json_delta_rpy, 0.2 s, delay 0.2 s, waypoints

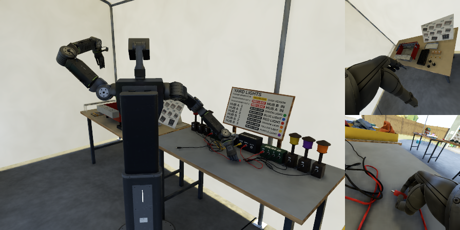R 40 -634 837, -11 -47 -87, -98 22 1, 3, tips 15 26 91, 16 46 92, 6 38 54, -8 35 49, -18 35 44. L 480 304 1427, 0 0 -100, -100 0 0, 81, tips 13 10 103, 18 -89 104, 3 -90 105, -11 -90 102, -24 -88 86. Base. Camera -1325 -78 1570, 96 -8 -28, -8 -100 0

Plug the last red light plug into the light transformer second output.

{"right": {"position": {"x": -0.6, "y": -0.8, "z": -6.7}, "rotation": {"roll": 0.0, "pitch": -0.1, "yaw": -0.3}, "grip": 0.00, "thumb": {"thumb_x": 0.8, "thumb_y": 5.0, "thumb_z": -2.6}, "index": {"index_x": 0.3, "index_y": -3.8, "index_z": -2.0}, "middle": {"middle_x": 0.0, "middle_y": -0.8, "middle_z": 0.7}, "ring": {"ring_x": -0.1, "ring_y": -0.6, "ring_z": 0.3}, "little": {"little_x": 0.2, "little_y": 0.0, "little_z": 0.1}}, "left": {"position": {"x": 0.1, "y": 0.2, "z": 0.0}, "rotation": {"roll": 0.0, "pitch": -0.1, "yaw": 0.0}}, "base": {"forward": -0.8, "left": -0.5, "turn_left": 0.0}}
